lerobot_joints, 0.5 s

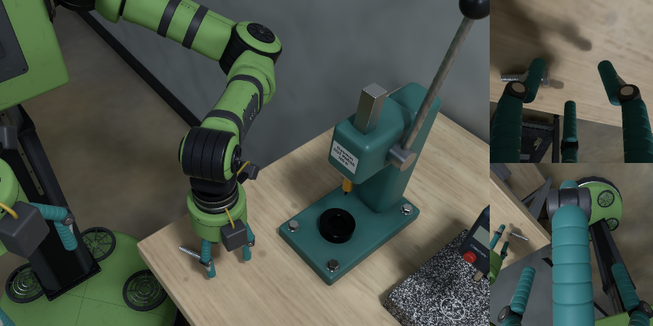R joints 108 22 -86 86 -74 102 -114, 481 -66 264, 0 0 -100, 0 -100 0, 102. L joints 59 42 -62 105 65 -100 14, 479 193 39, 7 2 -100, 64 76 6, 59. Torso joints 780. Camera 812 -36 720, -51 41 -75, 61 79 1
{"right_j1.pos": 107.9, "right_j2.pos": 22.5, "right_j3.pos": -86.0, "right_j4.pos": 86.2, "right_j5.pos": -73.9, "right_j6.pos": 101.6, "right_j7.pos": -114.0, "right_grip.pos": 100, "left_j1.pos": 58.7, "left_j2.pos": 42.2, "left_j3.pos": -61.7, "left_j4.pos": 104.5, "left_j5.pos": 65.2, "left_j6.pos": -99.8, "left_j7.pos": 13.8, "left_grip.pos": 58, "t1.pos": 780.0}

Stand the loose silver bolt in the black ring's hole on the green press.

{"right_j1.pos": 107.9, "right_j2.pos": 22.3, "right_j3.pos": -86.0, "right_j4.pos": 85.9, "right_j5.pos": -74.0, "right_j6.pos": 101.6, "right_j7.pos": -114.1, "right_grip.pos": 100, "left_j1.pos": 54.6, "left_j2.pos": 42.4, "left_j3.pos": -62.7, "left_j4.pos": 116.8, "left_j5.pos": 63.5, "left_j6.pos": -102.2, "left_j7.pos": 26.4, "left_grip.pos": 42, "t1.pos": 780.0}
